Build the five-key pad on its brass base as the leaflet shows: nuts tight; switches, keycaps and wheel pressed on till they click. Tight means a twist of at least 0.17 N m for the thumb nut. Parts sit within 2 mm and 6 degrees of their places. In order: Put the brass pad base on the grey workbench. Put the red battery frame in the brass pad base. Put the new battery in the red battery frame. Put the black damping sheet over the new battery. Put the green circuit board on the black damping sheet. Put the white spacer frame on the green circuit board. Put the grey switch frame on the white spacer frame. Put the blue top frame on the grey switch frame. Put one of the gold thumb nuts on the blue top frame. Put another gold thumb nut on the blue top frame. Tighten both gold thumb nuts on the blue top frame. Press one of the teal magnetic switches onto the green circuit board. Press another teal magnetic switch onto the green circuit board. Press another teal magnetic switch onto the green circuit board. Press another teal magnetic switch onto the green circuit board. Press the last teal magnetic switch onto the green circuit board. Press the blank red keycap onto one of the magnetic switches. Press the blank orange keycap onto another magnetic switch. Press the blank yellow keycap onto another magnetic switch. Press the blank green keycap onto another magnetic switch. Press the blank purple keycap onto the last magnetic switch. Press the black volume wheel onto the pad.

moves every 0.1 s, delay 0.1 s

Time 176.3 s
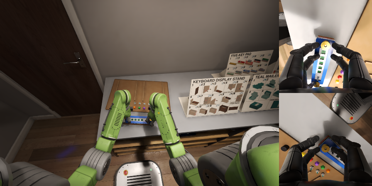C553 R523685324500600500435500424031t518477647i518523647m482524646r482476647e545640253 L476686330500600500477500597031t518524647i518476647m482477647r482523647e455637257 E494552

R503500507500444500500 L496499506500445500500
R501499507500443500500 L494499505500445500500
R499499507501444500500 L493499504500446500500
R498499507501444500500 L492499502500446500500
R496499507501444500500 L491499500500446500500
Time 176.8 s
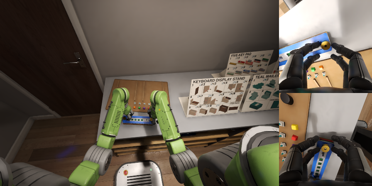C553 R524685328500600500534500406031t518477647i518523647m482524646r482476647e544636255 L473685334500600500405500530031t518524647i518476647m482477647r482523647e455640260 E494552

R494501506501444500500 L492499499500445500500
R494503504501448500500 L492500498500449500500
R496502502500468500500 L495500498500469500500
R498500500500488500500 L499499498500489500500
R500499499
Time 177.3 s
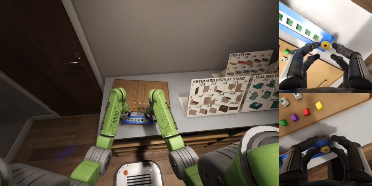C553 R522686331500600499592499461031t518477647i518523647m482524646r482476647e543632258 L469686333500600500412500453031t518524647i518476647m482477647r482523647e454643260 E494552

hold
L500500499
hold
Rt500506500i500494500m500495500r500505500 Lt500494500i500505500m500505500r500495500
hold
Rt500506500i500494500r500505500 Li500505500m500505500r500495500
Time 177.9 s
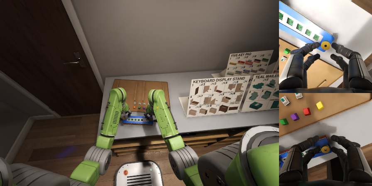C553 R522686331500600500592500461026t518479647i518521647m482522646r482478647e543632258 L469686333500600500412500453027t518521647i518478647m482478647r482521647e454643260 E494552

Rt500505500i500495500m500495500r500505500 Lt500495500i500505500m500505500r500495500
R500499499500504500500t500503500m500496500r500505500 L500499499500503501500t500497499i500504499m500504499r500496499
R501499499500510500500t500503499i500495499m500496499r500505499 L501499500500510501500t500487495i500518493m500517493r500483493
R503500497500523500500t500507496i500489495m500488495r500512495 L504500500500524500500t500479489i500531484m500528485r500472485
R505500495501541500500t500500499i500500499m500495500r500504500 L506500500500540499500t500478489i500532483m500527485r500473485
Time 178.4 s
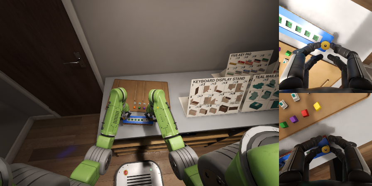C553 R522686331500600500587500451012t518486646i518514647m482519647r482482647e543633258 L470686334499600500407499463018t518517647i518482646m482491643r482509643e454643261 E494552

R506500493501551500500t500498501i500503501m500495500r500504500 L508499499500551500500t500478490i500531485m500518491r500482491
R505499492500555500500 L509499498501555500500t500479491i500530486m500516492r500484492
R503500491499555500500m500493499r500506498 L508499496500555500500t500480491i500529486
R501501491500555500500 L507499495500555500500t500481492i500527487m500514493r500486493
R500500491500555500500m500493498r500507498e501505494 L506499493500555500500t501482492i500525488m500512494r500487494e500498498
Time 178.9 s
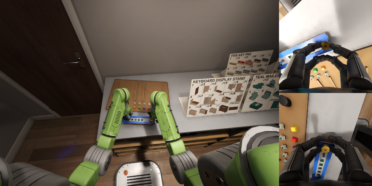C553 R524686327500600500509500400014t518485647i518515647m482518648r482482648e544637255 L474686333500600500417500555017t518516646i518483646m482495642r482505642e455640260 E494552

R498500491500555500500m500492498r500507498 L505499492500555500500t501483493i500524490m500511495r500489495
R496500492499555500500m500491497r500508497 L503499491500555500500t500484493i500523490m500510495r500490495
R494500492499555500500 L501499490500555500500t500484494i500522491m500509496r500491496
R495500494500543500500m500490497r500509497 L499500491500555500500t500485494i500521491
R498500497500521500500m500490497 L498499491500555500500i500520492m500508497r500492497
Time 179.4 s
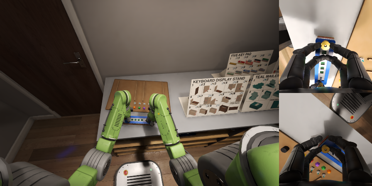C553 R522686323500600500420500440014t518485647i518515647m482517648r482482647e545641252 L476686329500600500506500600017t518516647i518483646m482494642r482505642e455638256 E494552

Rm500489496r500510497 L496499491500555500500t500486495i500519492m500507497r500493497
R500500499r500511496 L494500492500555500500t500487495i500518493m500506497r500494497
Rm500488496 L495500494500543500500t500488495i500517493m500505497r500495497
Rm500488496r500512496e500501501 L497499497500521500500i500516494m500504498r500496498e499488497
Rm500488495 Lt500489496i500515495m500503499r500497499
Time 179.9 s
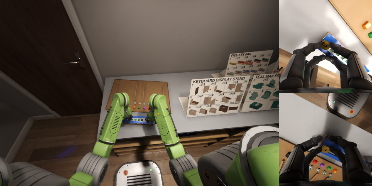C553 R522686323500600500414500448014t518485647i518515647m482517648r482482647e545642252 L474686326501600500582499558018t519517647i518483646m482494642r482506643e453636252 E494552

Rm500487495r500513496 Lm500504499
Lt500488495i500516494m500505498r500495498
Rt500494500i500506500m500493496r500507496 Lt500494498i500508497m500503499r500497499
Rt500491500i500509500m500497496r500503496 Lt500499500i500501500m500500499r500499500
R500499499500496500500m500498496r500502496 L500500500500495501500t500501500i500499500m500499500r500501500
R501498500500489500500t500496500m500498497r500501497 L501500500500488501500t500502500i500498500m500498500r500502500
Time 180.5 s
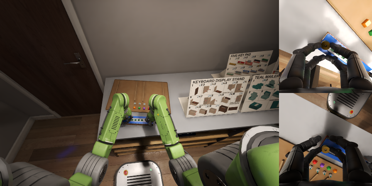C553 R522687323500600500414500448022t518480647i518519647m482518646r482482646e545643252 L474687326500600500582500557019t519517647i518482647m482493643r482506643e453634252 E494552

R503497502500475500500m500499498r500501498 L502500502500475500500t500502500i500498500m500498500r500503500
R504496504500459500500m500500499r500500499 L504499504500459499500t500502500i500497500m500497500r500503500
R504496506501449500500m500501500r500499500 L504499506500449500500t500506500i500495500m500490502r500511502
R503498507501446500500m500502501r500499501 L503500507500446500500i500497500m500488503r500512503
R502499507500446500500m500503502r500497502 L501499507500445500500t500502500m500489503r500511503
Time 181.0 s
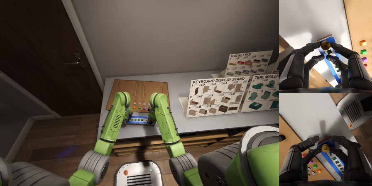C553 R524686325500600500456500410031t518476647i518524647m482519644r482481644e545640253 L476687328500600500538500593027t519521647i518479647m482489643r482511644e454636255 E494552

R500499507500445500500m500504502r500496502 L499499507500445500500m500493502r500507502
R499499507501445500500 L497499507500445500500m500496501
R497500506501446500500r500498501 L496500506500446500500t500500499r500502500
R495501505501446500500 L495499506500446500500r500502500
R493502505500446500500m500501501 L494499505500445500500
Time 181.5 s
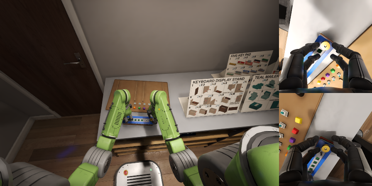C553 R524686330500600500555500416031t518476647i518524647m482523646r482477646e544636256 L475687332500600500440500580031t519523647i518477647m482478646r482522647e455639259 E494552

R495502503500458500500 L493500503500445500500
R497501501501479500500 L492500501500445500500
R499500499 L491499499500445501500
Re500496499 L492499497500446501500
L494499498501458500500
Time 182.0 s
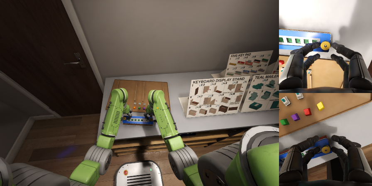C553 R522687331500600500592500462031t518476647i518524647m482524647r482476647e543634257 L471687334500600500401500489031t519524646i518477647m482477646r482524647e454642260 E494552

L497500498500479500500
hold
hold
Rt500503500i500497500m500496500r500503500 Lt500498500i500503500m500502500r500497500
Rt500505500i500495500m500494500r500505500 Lt500492500i500506500m500505500r500495500
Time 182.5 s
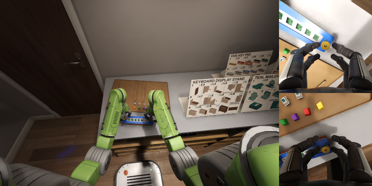C553 R522687331500600501592500461031t518476647i518524647m482524647r482476647e543633257 L469687333500600500412500452031t519524646i518477647m482477646r482524647e454643260 E494552

Rt500505500i500495500r500505500 L500499499t500496500
R500499499499501500500t500505500i500495500m500494500r500505500 L500499500501502500500t500496500i500506500m500505500r500495500
R501499499499507500500t500505500i500495500m500499500r500505500 L501499500501507500500t500501500i500501500m500505500r500495500
R502499498500516500500t500506498i500491497m500490496r500509497 L502499500500516500500t500490496i500514494m500512495r500487495
R504500496501532500500t500513494i500480491m500477490r500521491 L504500500500532500500t500480492i500528487m500525488r500475488
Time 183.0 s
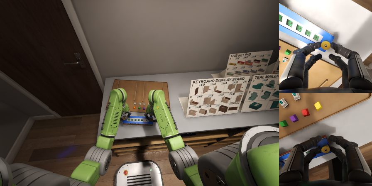C553 R522687331500600500589500454016t518484647i518517647m482519648r482481647e543633258 L470687334500600500409500459022t519519647i518481647m482484646r482517647e454643260 E494552

R506500495501547500500t500518490i500473485m500468483r500530484 L507500500500547500500t500473487i500538478m500533480r500467480
R505499493500554500500t500512494i500482491m500472487r500527487 L508499499500554500500m500524485r500476485
R504499492500555500500t500506497i500491496m500475489r500524489 L508499497500555500500t500475488i500538479m500522487r500477487
R502499491500555500500i500492496m500476489r500523489 L508499495500555500500t500476488i500536480m500520488r500479488
R501499491500555500500t500505498i500493497m500477490r500522490 L507499494500556500500t500477489i500535481m500519489r500480489
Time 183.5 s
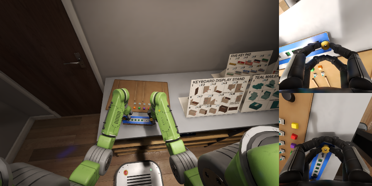C553 R524687328500600501519501402000t518493642i518504641m482517646r482483646e544637254 L474687333500600500411500546017t519516646i518483646m482495641r482505641e455641260 E494552

R498499491500555500500t500504498m500478491 L505499492500556500500t500478490i500534482m500518490r500481490
R497499492499555500500i500494497m500479491r500521491 L504499491500555500500t500479490i500533483m500517491r500482490
R495499492499555500500t500504498r500520491 L502499491500555500500t500479491i500532484r500483491
R494499493500551500500i500495497m500479491 L500499491500555500500t500480491i500531484m500516491r500484491
R496499496500532500500i500495498r500519492 L498499491500555500500i500530485m500516492r500485492
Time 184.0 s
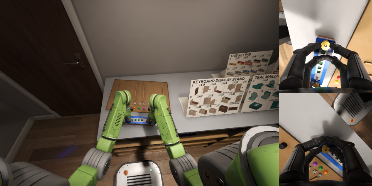C553 R523687324500600500426500433000t518492643i518504641m482517646r482483646e545641252 L476687330500600500496500600017t519516646i518483646m482495642r482505642e455638257 E494552

R499499498500512500500t500503499m500480492 L496499491500555500500t500481492i500530486m500515493
L495499492500555500500i500529486m500514493r500486493
Rt500503498m500480491 L494499494500551500500t500482492i500528487r500487493
Ri500496498m500480492 L496500496500532500500i500527487m500513493
Rt500503498m500481492r500518492 Lt500483493i500526488m500512494r500488494
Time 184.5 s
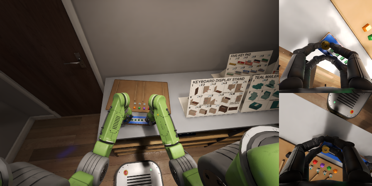C553 R522687323500600500414500449000t518492643i518504641m482517646r482483646e545642252 L474687326500600500580500560017t518517646i518483646m482495642r482505642e454635253 E494552

Lr500489494
Rt500505498i500494497m500479491r500520491 L499499500500500500500m500511494
Ri500493497m500478490r500521491 Li500525489m500511495r500489495
Rm500477490
Rm500478490 Lt500488495i500519492m500508496r500492496
Rt500500499i500500499m500484494r500515494 Lt500496499i500507498m500503499r500497499
R500499499500499500500t500492502i500511503m500497498r500503498 L500499500500498500500t500501500i500499500m500499500r500501500
R501498500500492500500t500486503i500519505m500505500r500495500 L501500500500492500500t500501500i500499500m500499500r500501500
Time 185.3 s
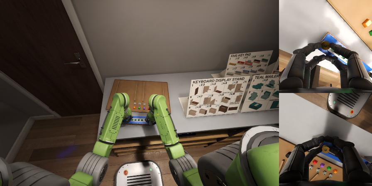C553 R522687323500600500414500448000t518491643i518504641m482517646r482483646e545642252 L474687326500600500582500557019t518518646i518482647m482494643r482506643e453635252 E494552

R502498501500483500500t500487503i500518505m500507500r500494500 L502500501500483500500t500502500i500499500m500498500r500502500
R503497503500467501500t500491502m500507500r500494501e500499501 L503499503500467500500t500502500i500498500m500498500r500502500e502500504
R504496504500453500500m500504500 L504499505500452500500t500505500i500495500m500492501r500508501
R504497506500447500500m500501500r500499500 L504500506500446500500m500489502r500511502
R503499507500445500500 L502500508500445501500t500503500m500488503r500512503
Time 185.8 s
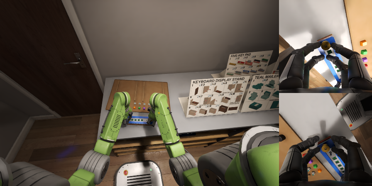C553 R524686325500600500456500410030t518477646i518523646m482524646r482476647e545641253 L476687328500600499538500593028t518522647i518479647m482489643r482511643e454636254 E494552

R501500507500445500500 L500499508500445500500m500491503
R499499507501446500500 L499499507501446500500m500494502r500506502
R497499507501446500500 L497499506500445500500
R496499506500445500500 L495499506500445500500
R495501505500446500500 L494499505500446500500m500499500
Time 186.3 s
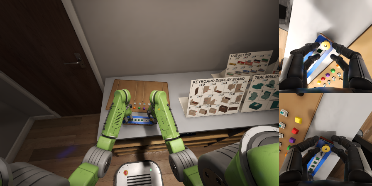C553 R523686330500600500555500416031t518476646i518523646m482524646r482477646e544637256 L475687332500600500440501580032t518524647i518476647m482478646r482522647e455639259 E494552

R494503504501450501500 L493500504500446500500m500499500
R495502502501468501500 L492499502500445500500
L492499500500445500500
L492500498500445501500
R501499499500500500500 L492500498500449501500
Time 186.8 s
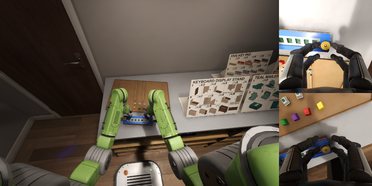C553 R521687331500600500592500461031t518476646i518523646m482524646r482477646e543634258 L471687334500600500401500489032t518524647i518476647m482477646r482523647e454642260 E494552

L495499498500468500500
hold
hold
L500500499500500500500
hold
L500499499
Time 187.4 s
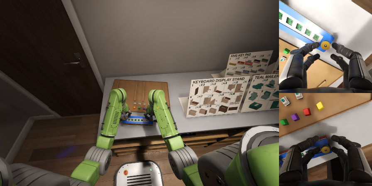C553 R522687331500600500592500461031t518476646i518523646m482524646r482477646e543634258 L469687333500600500412500452032t518524647i518476647m482477646r482523647e454644260 E494552

Rt500502500i500497500m500498500r500502500 Lt500497500i500503500m500502500r500497500
Rt500504500i500495500m500492500r500504500 Lt500495500i500506500m500505500r500495500
R499500499t500504500m500496500 Lt500495500
Rt500504500i500495500m500496500r500504500 Lt500495500i500506500m500505500r500495500
R500499499500501500500t500504500i500495500m500501500r500504500 L500499499500501500500t500495500i500501500m500505500r500495500
R501499498500507500500t500504500r500504500 L501499500500507500500t500495498i500508497m500506498r500493498
R502499498500516500500t500499500i500499500m500499500r500500501 L502500500501516500500t500485494i500523490m500520492r500480491
